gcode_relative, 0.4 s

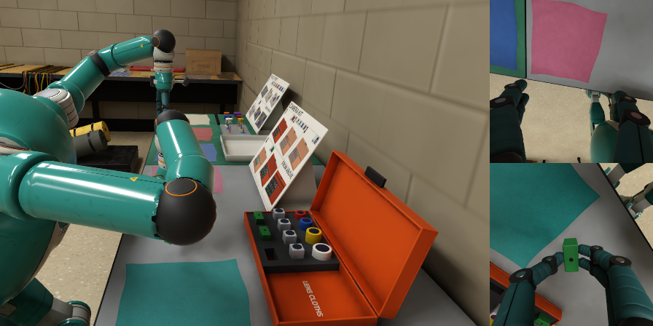R 384 -111 81, -1 0 -100, -68 74 0, 18, tips 0 -18 145, 12 17 147, -12 17 147. L 401 329 231, -1 0 -100, 0 -100 0, 126, tips 0 75 145, 12 -74 147, -12 -74 147. Base. Camera 314 -893 518, 27 90 -34, 96 -27 5

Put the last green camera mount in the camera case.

T1 G91 G1 X57.7 Y-21.4 Z2.2 A0.1 B0.1 C11.0 S3.0
